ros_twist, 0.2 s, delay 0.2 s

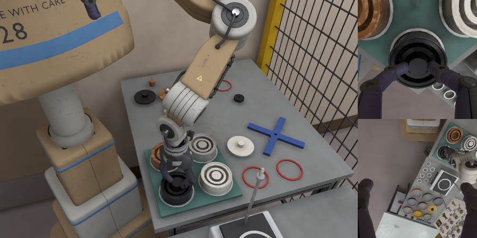R 282 -35 586, 0 0 -100, 0 100 0, 126, tips 0 -74 146, 0 74 147. L 304 162 69, 0 0 -100, 92 39 0, 24, tips 0 22 145, 0 -19 146. Base. Camera 660 -111 740, -57 45 -69, 63 78 -1

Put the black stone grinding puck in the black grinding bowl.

right_twist: {linear: {x: 0.000, y: 0.000, z: 0.000}, angular: {x: 0.00, y: 0.00, z: 0.00}}
right_gripper: {position: 0.126}
right_thumb: {thumb_x: 0.000, thumb_y: 0.000, thumb_z: 0.000}
right_index: {index_x: 0.000, index_y: 0.000, index_z: 0.000}
left_twist: {linear: {x: 0.000, y: 0.000, z: 0.000}, angular: {x: 0.00, y: 0.00, z: 0.00}}
left_gripper: {position: 0.031}
left_thumb: {thumb_x: 0.000, thumb_y: 0.019, thumb_z: 0.000}
left_index: {index_x: 0.000, index_y: -0.028, index_z: 0.002}
cmd_vel: {linear: {x: 0.000, y: 0.000}, angular: {z: 0.00}}
